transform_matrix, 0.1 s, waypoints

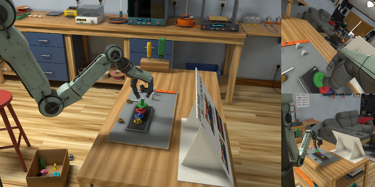R 618 -96 118, 5 -2 -100, 91 -42 5, 13, tips 19 33 149, 21 79 150, 8 52 89, -13 48 79. Base. Camera -8 -1076 740, 47 75 -47, 85 -52 1
matrix: 0.416 0.908 0.048 0.618 0.909 -0.416 -0.019 -0.096 0.003 0.051 -0.999 0.118; gripper: 0.013; thumb: 0.019 0.033 0.149; index: 0.021 0.079 0.150; middle: 0.008 0.052 0.089; ring: -0.013 0.048 0.079
base: 0.000 0.000 0.000

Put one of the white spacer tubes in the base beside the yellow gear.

matrix: 0.415 0.909 0.042 0.617 0.910 -0.414 -0.017 -0.097 0.002 0.046 -0.999 0.126; middle: 0.008 0.053 0.088
